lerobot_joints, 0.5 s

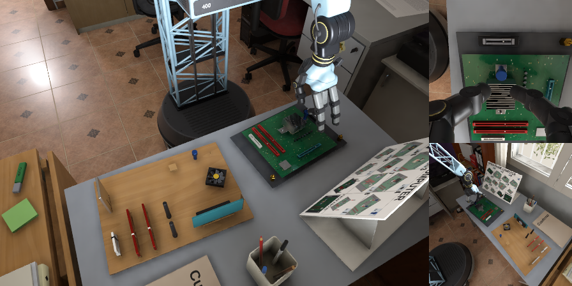R joints -12 38 -6 113 7 29 -1, 661 78 851, 1 0 -100, 100 5 1, 26, tips 0 -25 176, 30 105 172, 0 23 178, -30 102 173. Torso joints 505. Camera 1146 -508 1552, -55 27 -79, 45 89 -1
{"j1.pos": -11.9, "j2.pos": 38.5, "j3.pos": -5.6, "j4.pos": 112.7, "j5.pos": 7.1, "j6.pos": 28.9, "j7.pos": -1.4, "grip.pos": 17, "thumb_x.pos": 0.0, "thumb_y.pos": -25.5, "thumb_z.pos": 175.5, "index_x.pos": 30.3, "index_y.pos": 104.8, "index_z.pos": 171.6, "middle_x.pos": 0.0, "middle_y.pos": 23.4, "middle_z.pos": 177.7, "ring_x.pos": -30.3, "ring_y.pos": 102.4, "ring_z.pos": 172.6, "t1.pos": 505.2}

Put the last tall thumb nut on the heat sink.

{"j1.pos": -0.1, "j2.pos": 36.1, "j3.pos": -1.3, "j4.pos": 114.8, "j5.pos": 2.0, "j6.pos": 29.0, "j7.pos": -19.3, "grip.pos": 20, "thumb_x.pos": 0.0, "thumb_y.pos": -27.7, "thumb_z.pos": 175.5, "index_x.pos": 30.3, "index_y.pos": 124.6, "index_z.pos": 156.7, "middle_x.pos": 0.0, "middle_y.pos": 26.1, "middle_z.pos": 177.7, "ring_x.pos": -30.3, "ring_y.pos": 123.6, "ring_z.pos": 157.7, "t1.pos": 505.1}
